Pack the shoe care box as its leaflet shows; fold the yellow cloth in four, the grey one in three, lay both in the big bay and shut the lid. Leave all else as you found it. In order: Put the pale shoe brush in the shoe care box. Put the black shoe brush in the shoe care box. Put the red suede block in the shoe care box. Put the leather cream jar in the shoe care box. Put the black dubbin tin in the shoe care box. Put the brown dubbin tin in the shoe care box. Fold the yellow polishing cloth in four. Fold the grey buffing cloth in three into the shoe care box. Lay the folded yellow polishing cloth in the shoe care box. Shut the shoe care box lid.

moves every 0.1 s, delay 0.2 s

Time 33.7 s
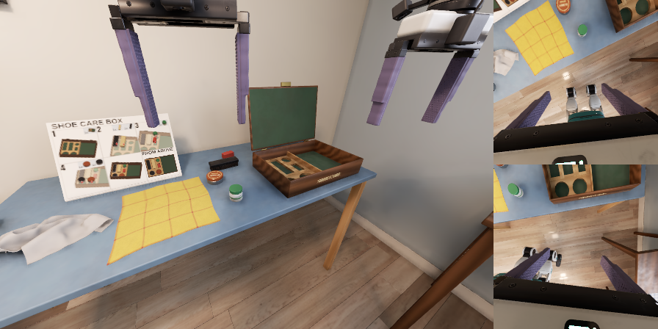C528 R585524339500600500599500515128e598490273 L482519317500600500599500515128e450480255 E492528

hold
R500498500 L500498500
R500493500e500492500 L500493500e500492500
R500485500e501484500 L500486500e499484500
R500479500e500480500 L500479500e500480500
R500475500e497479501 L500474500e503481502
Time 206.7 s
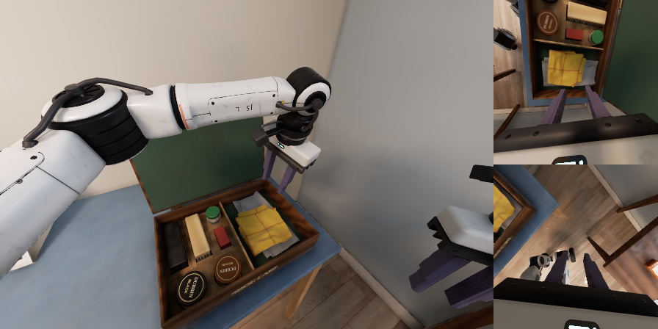C535 R584590277500600500591500458040e638532225 L518577340491596525430476567053e452519301 E505535

L479472512505485498500
L477468514505483497505
L478471513505485497500
L480475511505486498508
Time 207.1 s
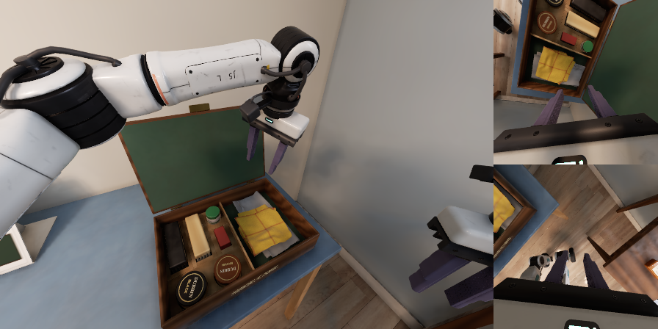C535 R584590277500600500591500458040e638532225 L508564346488595530416474547066e447513299 E505535

L478474513506485498500
L475472515506483497506
L476474514506484496500
L479478512506486496503e492487493
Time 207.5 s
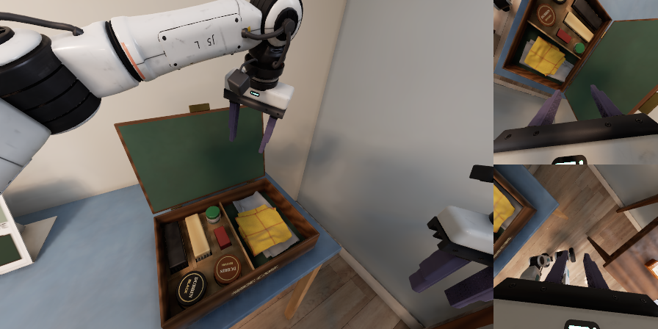C535 R584590277500600500591500458040e637532225 L498552352484593534406475524080e442507297 E505535

L477477513507484496500e492486492
L474475515507482496500
L474477515507483495500
L476481514507485495500
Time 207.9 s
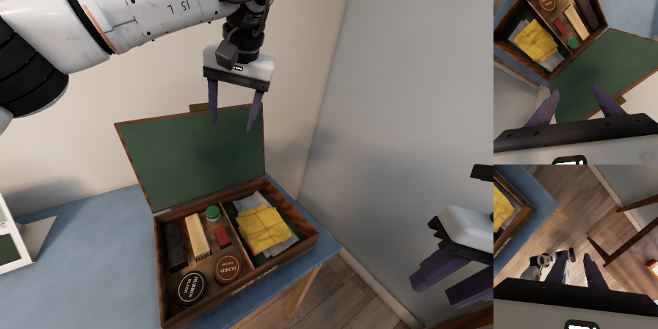C535 R584590277500600500591500458040e637532225 L488540358481590539402481497083e439502294 E505535

L472479517509482495500
L469477518510480494500
L472480516508482494500
L479486512506487495500
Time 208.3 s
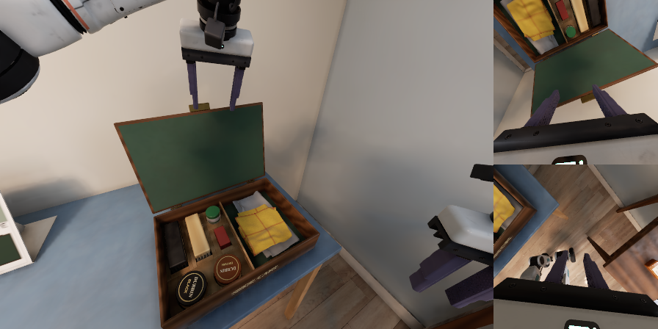C535 R584590277500600500591500458040e638532225 L478532364478587543404490473083e436500293 E505535

L490494506504493498500
hold
L500500500
hold
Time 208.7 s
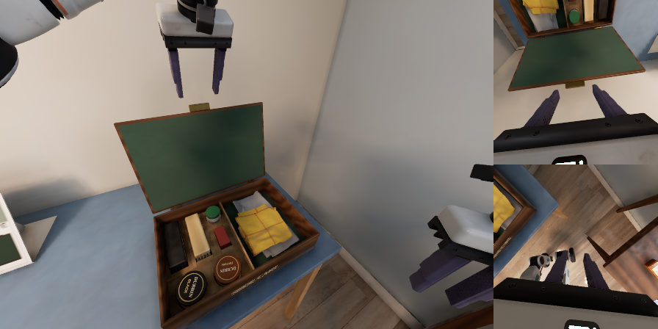C535 R584590277500600500591500458040e638532225 L468526369476585547412500453083e433498292 E505535

L500501501500500500497
L499507503
L497514506499500500500
L495519508499500500492
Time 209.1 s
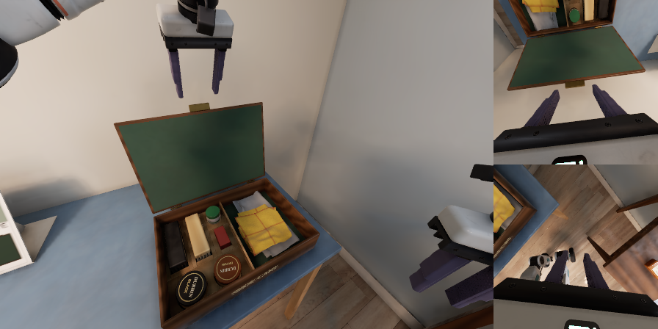C535 R584590277500600500591500458040e637532225 L468527369475585547412500453083e433499292 E505535

L495519509499501499491
L496517508
L497514506
L499508504
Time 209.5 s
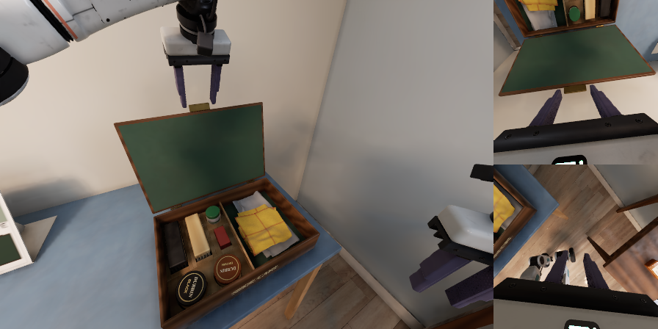C535 R584590277500600500591500458040e638532225 L466534373476586546411500454072e431502294 E505535

L500503501
hold
L500500499500500500468
L500500500
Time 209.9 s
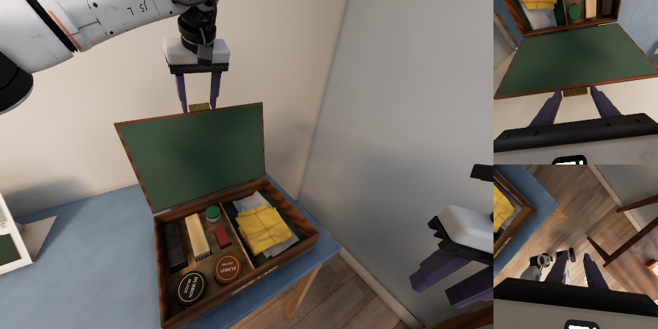C535 R584590277500600500591500458040e638532225 L466537374476586546411500454072e430504295 E505535

hold
hold
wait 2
L505498488496499498500
L511497476492499496500
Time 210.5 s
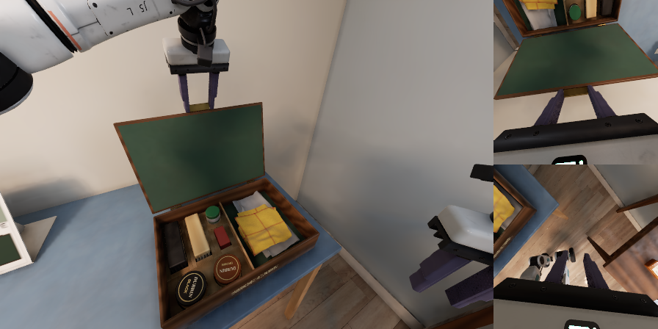C535 R584590277500600500591500458040e637532225 L466537374476586546411500454060e430504295 E505535

L514498471490499495500
L515499470490500495500
L515501470490500495500e501492496
L515502470489500495500e502489493
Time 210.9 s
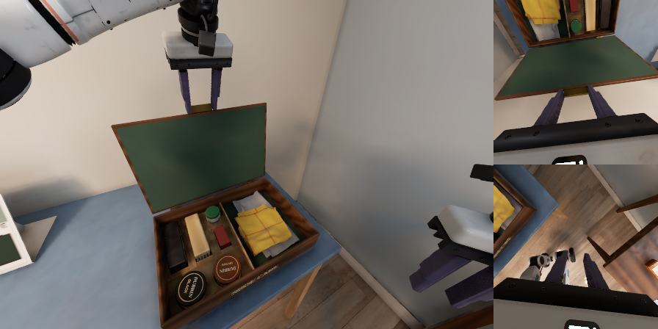C535 R584590277500600500591500458040e637532225 L470536366480590538411500454059e431503294 E505535

L515504470490500495500e500490493
L515506470490500495500e499491493
L514507471490500495500e498493495
L514509472490500495500e497499498
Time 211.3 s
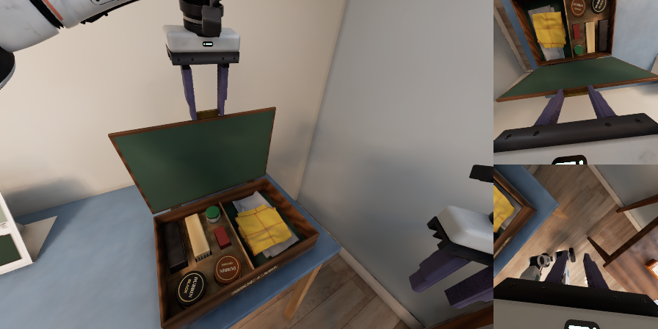C535 R584590277500600500591500458040e637532225 L477537352487596524411500454060e431497291 E505535

L513510472491500495500
L513511473491500495500
L513513474491500496500
L513514474492500496500
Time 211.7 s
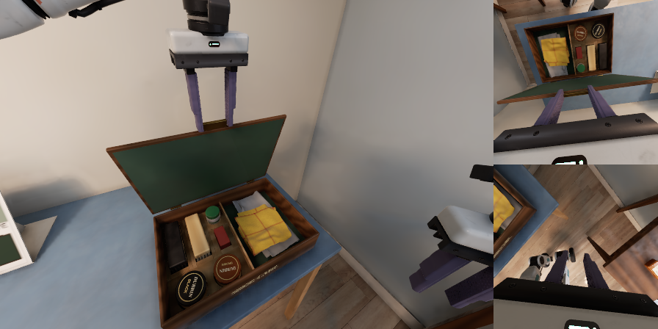C535 R584590277500600500591500458040e637532225 L484540339494599512411500454060e429497290 E505535

L512515475492500496500
L512516476492500496500
L512518476493500496500
L511519477494500497500
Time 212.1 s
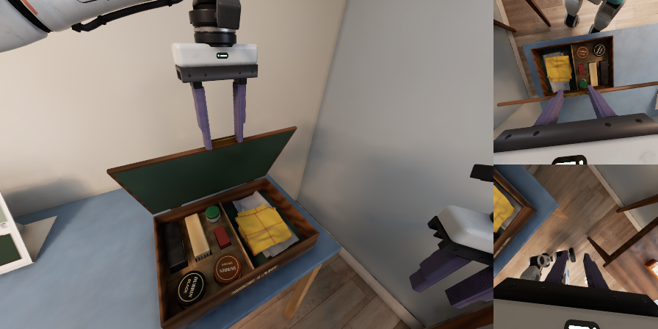C535 R584590277500600500591500458040e637532225 L490545327500600500411500454060e427500292 E505535

L510519479495500497500
L510520479495500498500
L510521480496500498500
L509522481497500499500
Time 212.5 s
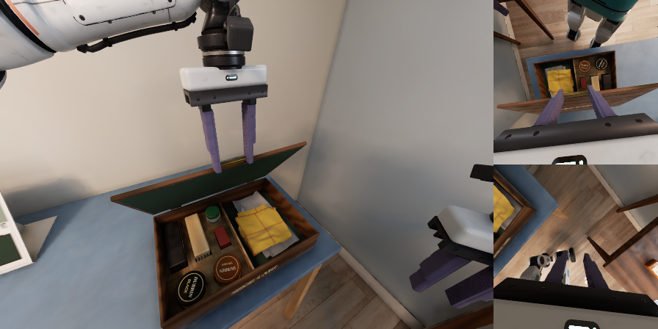C535 R584590277500600500591500458040e637532225 L496553317504600492411500454060e425503293 E505535

L509523482498500499500
L508524483
L508524484500500500500
L507525485501500501500
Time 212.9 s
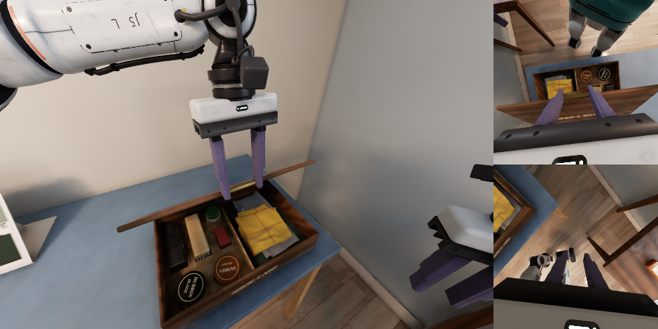C535 R584590277500600500591500458040e637532225 L500561309506599489411500454060e425505294 E505535

L507526486502500501500
L506526487503500502500
L506526488504500502500
L505527489504500502500
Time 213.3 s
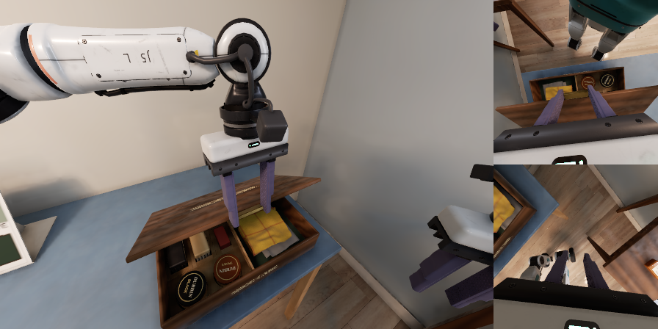C535 R584590277500600500591500458040e637532225 L504573301504600492411500454060e427507296 E505535

L505528490504500503500e512499502
L504528491505500503500
L503528493507500504500
L503528493507500504500
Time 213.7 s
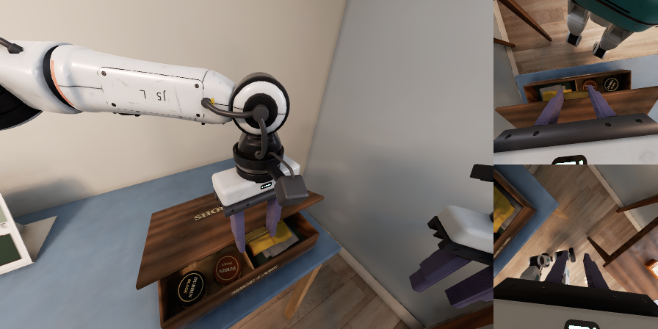C535 R584590277500600500591500458040e637532225 L507585296501600499411500454060e433507297 E505535

L502529495507500504500
L502530495507500504500
L501529497507500504500
L501526497505500504500
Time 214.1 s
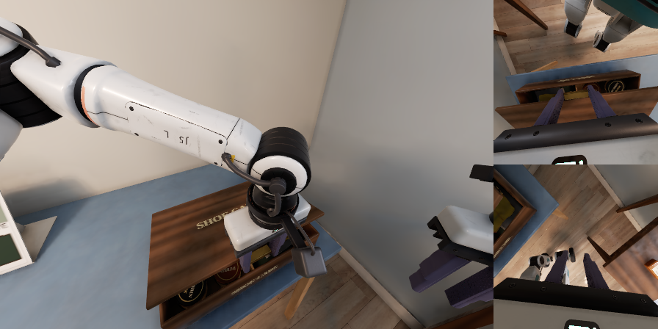C535 R584590277500600500591500458040e637532225 L508598293495599511411501453060e443507297 E505535

L500520499504500503500
L500515499502500502500
L500511500501500501500
L500509500500500501500
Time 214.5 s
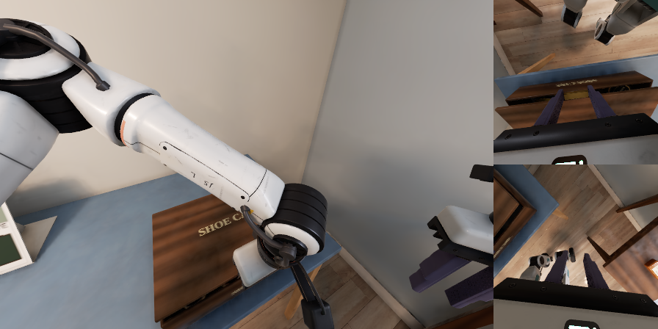C535 R584590277500600500591500458040e637532225 L509608291490597520411501454060e451509297 E505535

L499507500500500501500
L499506500501500501500
L499506500
L500505500
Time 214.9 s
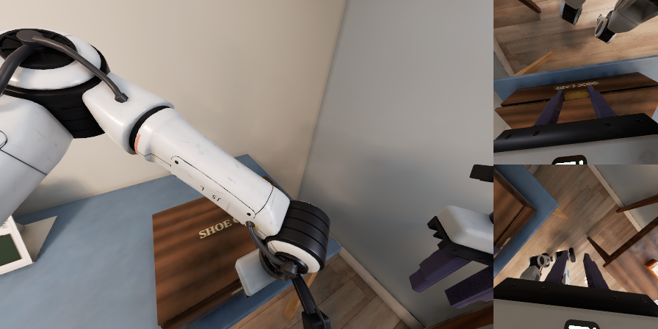C535 R584590277500600500591500458040e637532225 L509611291489597522411501454060e454510297 E505535

L500503500
hold
hold
L499501500500500500516
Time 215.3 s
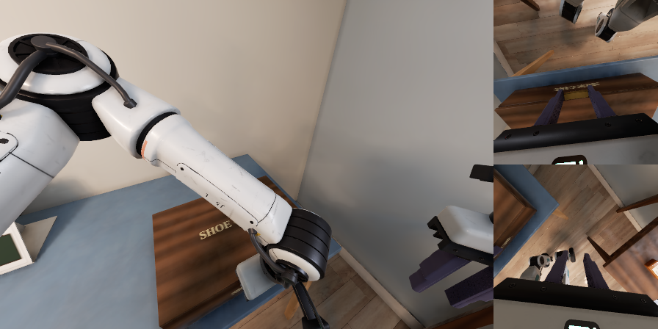C535 R584590277500600500591500458040e637532225 L509613291489597523411500454060e455511298 E505535

hold
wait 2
L501500501
L502499501500500500500
L501498500
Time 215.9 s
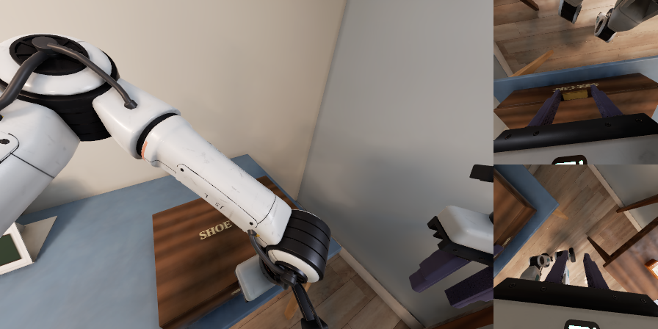C535 R584590277500600500591500458040e638532225 L509613291488597523411500454076e455511298 E505535

L500489500
L498479501
L489471502
L478468503
